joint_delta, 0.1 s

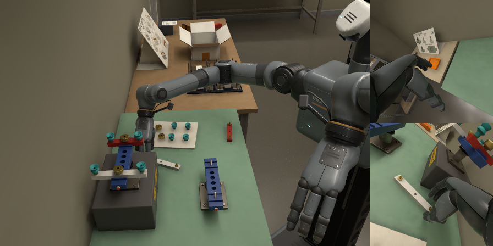R joints 10 76 -4 92 100 -66 -39, 545 -467 43, 0 1 -100, 75 66 0, 43, tips 17 17 124, 26 76 125, 6 76 125, -13 40 67. L joints 112 79 -77 90 -93 90 -129, 573 217 376, 0 0 -100, -95 -31 0, 96, tips 17 13 122, 29 -106 123, 6 -107 125, -18 -107 121. Torso joints 603. Base. Camera 994 432 875, -46 -67 -58, -80 59 -4

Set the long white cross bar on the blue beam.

R487508503531485520547500t500500500i500500500m500500500r500500500 B500500500
